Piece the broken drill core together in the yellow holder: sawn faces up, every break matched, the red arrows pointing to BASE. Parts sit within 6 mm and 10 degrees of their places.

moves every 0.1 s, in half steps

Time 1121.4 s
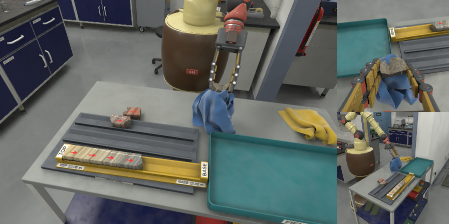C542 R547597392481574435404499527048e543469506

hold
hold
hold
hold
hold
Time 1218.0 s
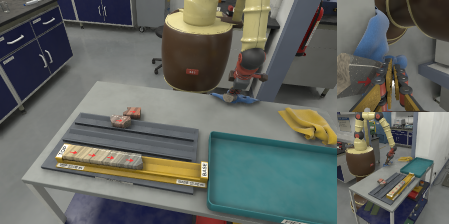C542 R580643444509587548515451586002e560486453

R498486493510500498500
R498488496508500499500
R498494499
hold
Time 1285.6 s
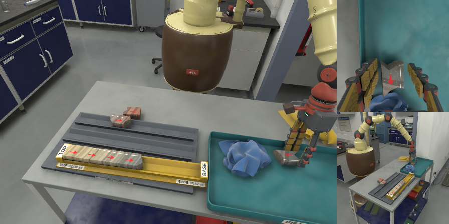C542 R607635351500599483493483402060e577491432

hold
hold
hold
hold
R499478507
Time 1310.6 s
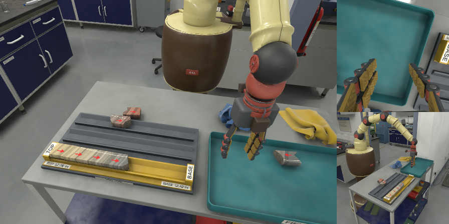C542 R553619342500600499401500490063e547486427

R587498517501590498500
R587500520500590500500
R588502523498592499500
R587500520498592499500
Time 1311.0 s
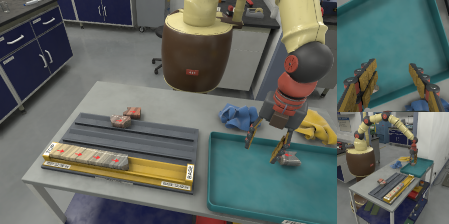C542 R572620345499600499415500553063e557486428

R586498518500590497500
R586498518501590498500
R584500517501588498500
R577500516498582499500
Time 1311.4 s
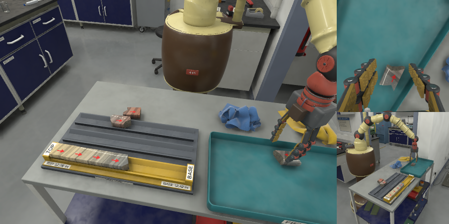C542 R593621348499600500472500596063e567487429

R567500516498570499500
R548498514498552499500
R531496510501536498500
R513496506501518498500
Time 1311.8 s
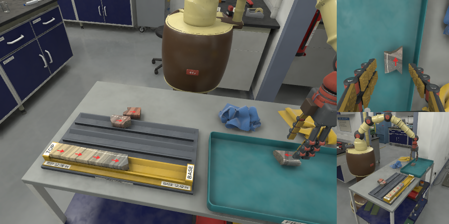C542 R602621351499600500507500600063e573489430

hold
R497498503498500499500
hold
hold
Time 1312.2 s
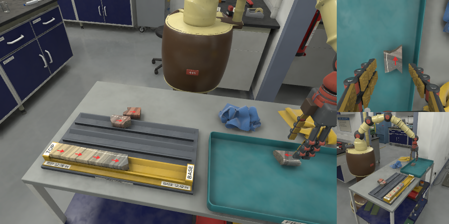C542 R602621351499600500507500600063e573489431

hold
hold
R499512502
R499530502
R498548506
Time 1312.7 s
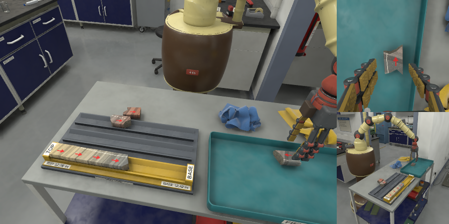C542 R602625351499600500507500600063e573491430

R498552506
R498546506
R497534503500500500460
R499518502500500500460
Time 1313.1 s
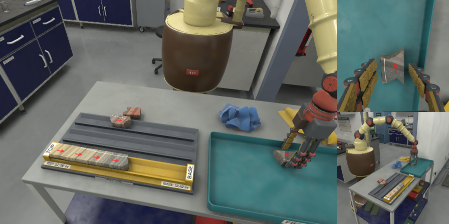C542 R602635351499600500507500600063e574497427

R499508502498500499460
hold
hold
R497496503500500500460
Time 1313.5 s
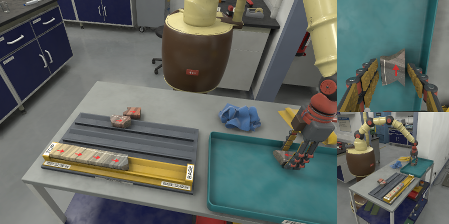C542 R602636351500600500507500600059e574498427

R499496502500500500460
R499496502500500500460
R499496502500500500490
R499496502500500500490
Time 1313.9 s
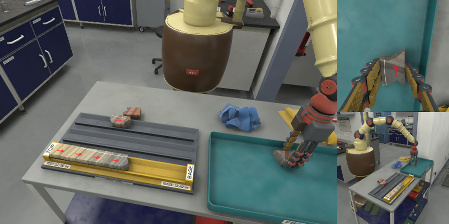C542 R602636351499600500507500600047e574498427

R499496502500500500490
hold
hold
R499476504
R497454503
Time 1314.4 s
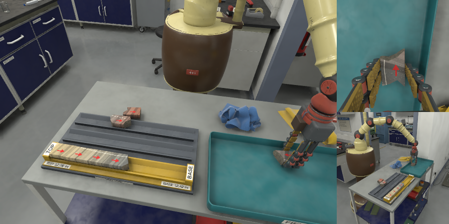C542 R602635351499600500507500600046e574497427

R493424499500496500500
R482410500500486500500
R448424497500462500500
R414452494500440500500
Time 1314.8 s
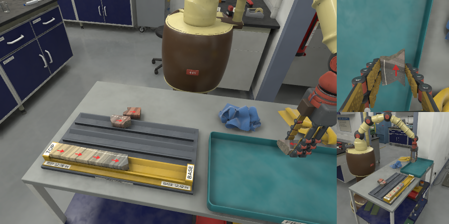C542 R598620350499600499494501600046e570487431

R389482494502426501500
R383494492500420500500
R383502495502416501500
R387498493499416502500
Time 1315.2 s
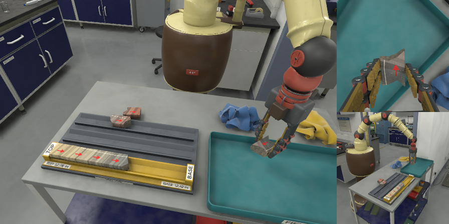C542 R574619348500600500441500581046e558483430

R386496494499416502500
R383498495499416502500
R383498492499418502500
R385498489500418503500
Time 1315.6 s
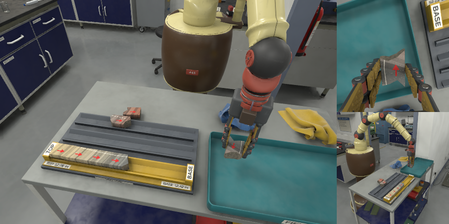C542 R550619347501600499406501533046e545483429

R385500489500416503500
R385502492500416500500
R386500494500416500500
R383496495499416502500
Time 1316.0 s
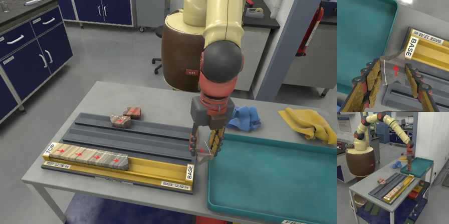C542 R526620344501600500404501473046e532485427

R383498495499416502500
R384500493499416502500
R384500493499418502500
R386496494499420502500
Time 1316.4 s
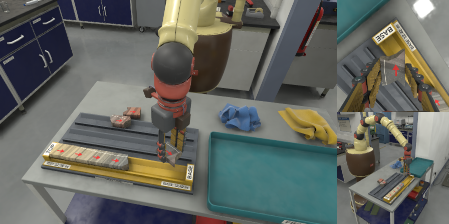C542 R502621343501600500436501423046e520489426

R397494496499428502500
R414494494499438502500
R440498497499454502500
R464498499499470502500
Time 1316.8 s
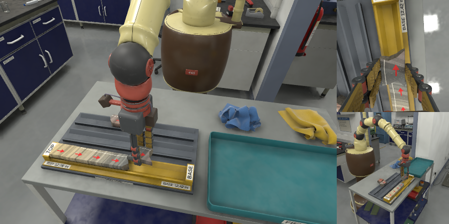C542 R483621341501600500476501403046e510494426

R484496500499486502500
hold
hold
R503496503500500500500
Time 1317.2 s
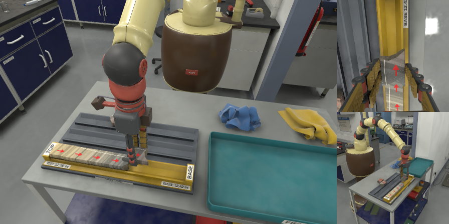C542 R481621341501600500482500402046e509494426

R502498501
R497514503
R495530503
R493542505
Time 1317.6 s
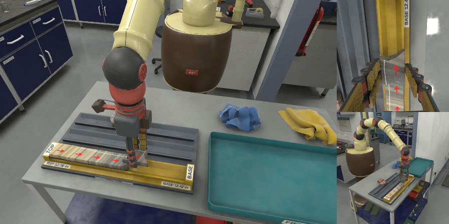C542 R481625341501600500482501402046e508497425

R494542501
R495532503
R496520505
R497506503
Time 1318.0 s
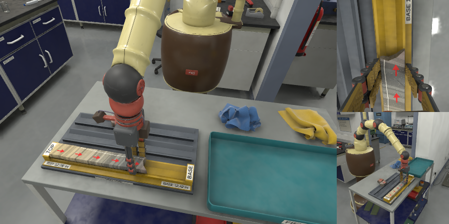C542 R479632341501600500482500402046e507502423

hold
R500496503
hold
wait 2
R503496503
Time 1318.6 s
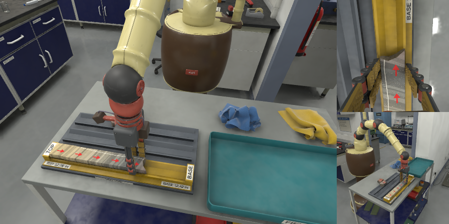C542 R479633341501600500482500402046e507502423

hold
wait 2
R500498503500500500516
hold
hold
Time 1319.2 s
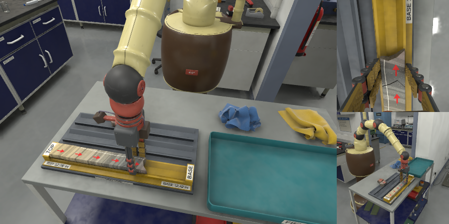C542 R479633341501600500482500402047e507502423

hold
hold
hold
R503486503500500500492
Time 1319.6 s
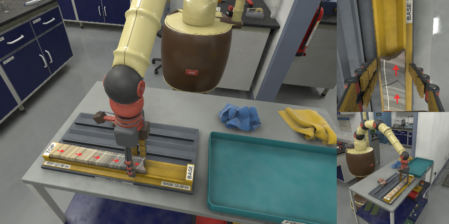C542 R479633342501600500482500402063e507502423

R503468503
R499446507
R494428521
R486432545
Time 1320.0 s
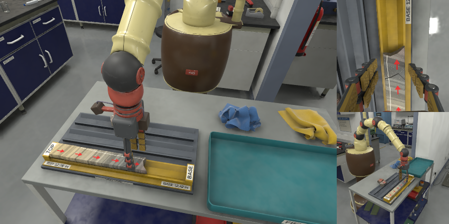C542 R479624343500600500482500402058e508495426

R473454574
R465478593
R459490598
R457498599501498498500
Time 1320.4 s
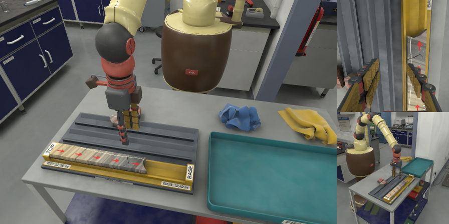C542 R472618360501600499482499402055e505483437

R456502601
R459502598
R462498593
R471498580502498501500
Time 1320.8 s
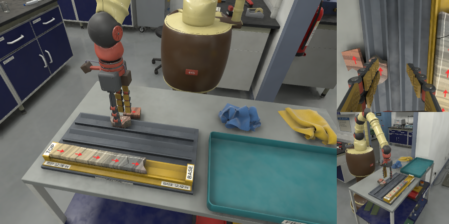C542 R463619381502600499483500401055e500476447

R479500558
R489500535
R496498515
hold
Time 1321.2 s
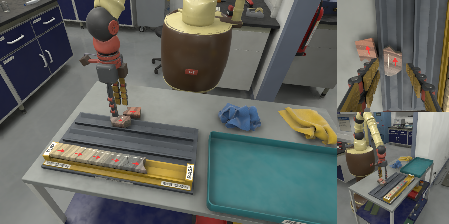C542 R460619389501600499484500401055e498474451

hold
hold
hold
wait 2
R503510500
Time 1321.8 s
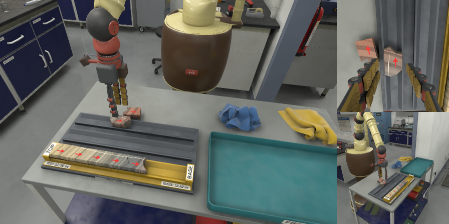C542 R460619389501600500484500401055e498474451

R501528498
R501544498
R498546499
R500542500
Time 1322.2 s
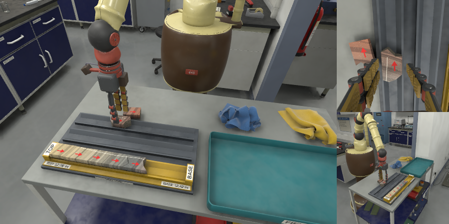C542 R459627388501600500484500401055e496479447

R503534503500500500460
R503520503499500502460
R502506501499500502460
R502498501
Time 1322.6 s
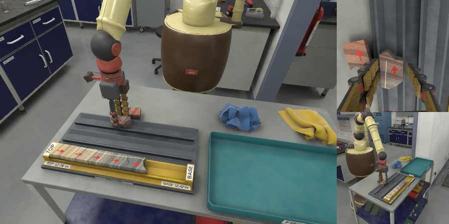C542 R459633388501600500484500401054e495483445

hold
R503496500500500500460
R501496498500500500490
R501496498500500500490
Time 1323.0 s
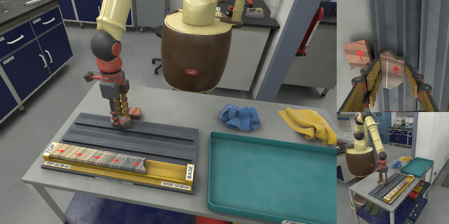C542 R460633389501600501484501401047e495483445

R501496498497500500490
R501496498497500500500
hold
hold
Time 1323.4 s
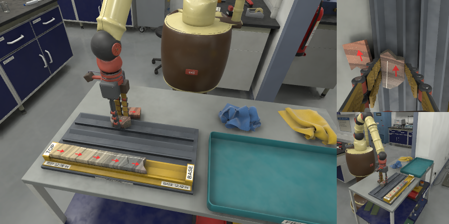C542 R460633389501600500483501401047e495483445

hold
hold
R501478498
R503458497
R509432489
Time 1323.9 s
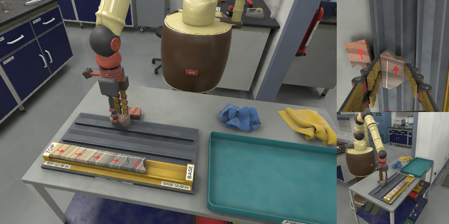C542 R459630388501600500484500401047e496480447

R519424480
R535438457
R550464435
R560486420
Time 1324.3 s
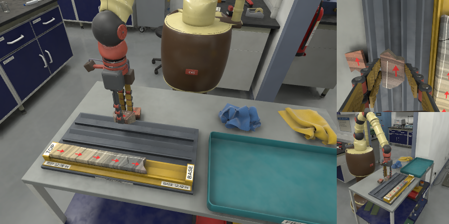C542 R468618377501600500484500401047e502476446

R562494414
R566500417
R566500417
R567502415498502499500
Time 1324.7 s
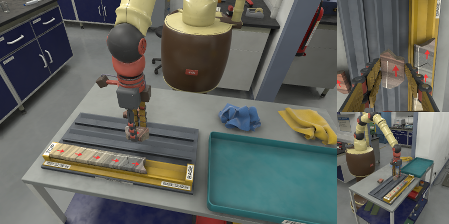C542 R481619359501600501484501401047e508482436

R567500415
R563502420
R558500429497500500500
R544498446
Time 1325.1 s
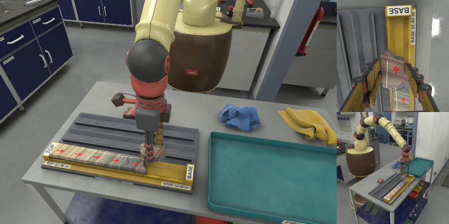C542 R492620344501600501483501402047e515490427

R529496464
R513496485
hold
hold
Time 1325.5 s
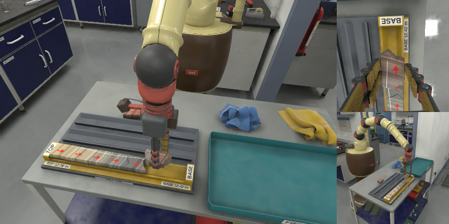C542 R496620339501600500483500402047e517492425

R499496502
R499500502
R497514500
R495530503500502500500
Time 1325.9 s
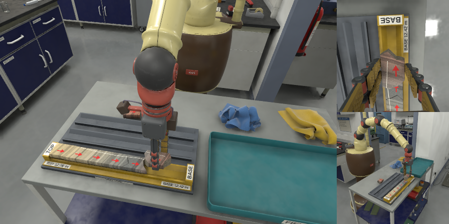C542 R496623338501600500483500402047e517494424

R495540503
R496540502
R496530505
R493518505
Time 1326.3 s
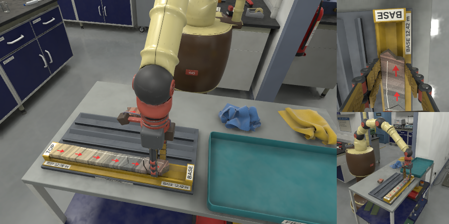C542 R495631339501600500482500402047e516499422

hold
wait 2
R500496503
hold
R497498503
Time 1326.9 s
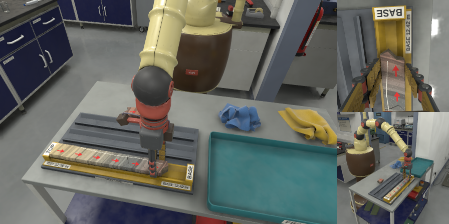C542 R494632339501600500482500402047e515500422

hold
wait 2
R500498503500500500516
hold
hold
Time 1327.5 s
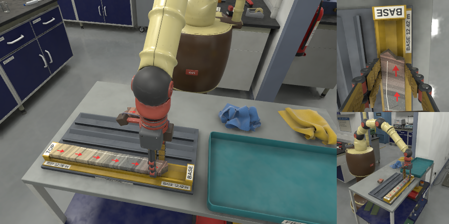C542 R494632339501600500482500402047e515500422

hold
hold
hold
hold
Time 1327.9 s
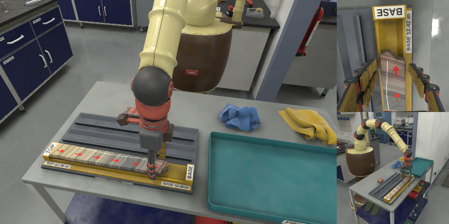C542 R494632339501600500482500402063e515500422

hold
R499486502500500500492
R499466502
R495446516
R487434541500496500500
